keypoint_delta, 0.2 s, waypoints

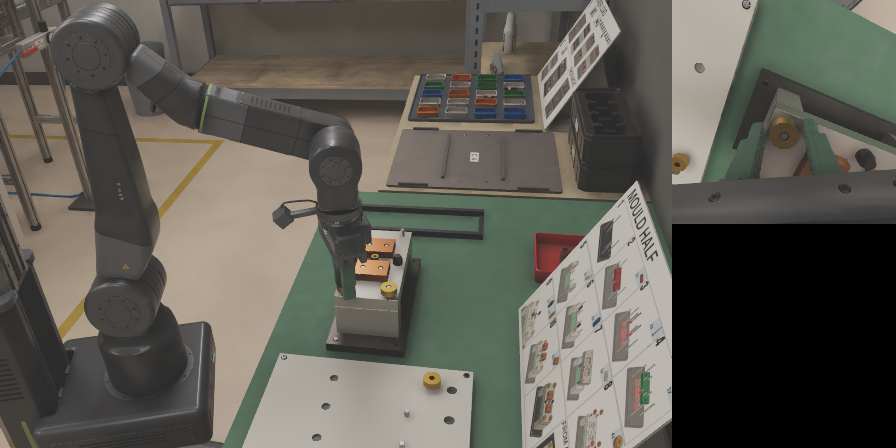R -31 648 862, 0 100 0, -28 0 96, 35. Camera 742, -4 53 85, 100 7 0

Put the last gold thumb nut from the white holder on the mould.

R499499500501500500500500499
